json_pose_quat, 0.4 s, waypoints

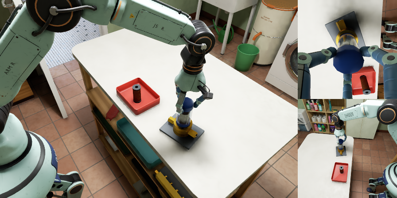R 527 -202 158, -1 0 -100, -81 59 1, 49, tips 0 -31 146, 29 17 146, -29 17 146. Camera 137 -587 720, 37 60 -71, 85 -53 -1
{"arm": {"position": [0.527, -0.202, 0.158], "rotation": [0.006, 0.453, -0.892, -0.003], "gripper": 0.049, "thumb": [0.000, -0.031, 0.146], "index": [0.029, 0.017, 0.146], "middle": [-0.029, 0.017, 0.146]}}

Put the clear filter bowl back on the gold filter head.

{"arm": {"position": [0.528, -0.202, 0.152], "rotation": [0.006, 0.383, -0.924, -0.003], "gripper": 0.034, "thumb": [0.000, -0.001, 0.131], "index": [-0.008, -0.005, 0.123], "middle": [0.008, -0.005, 0.124]}}
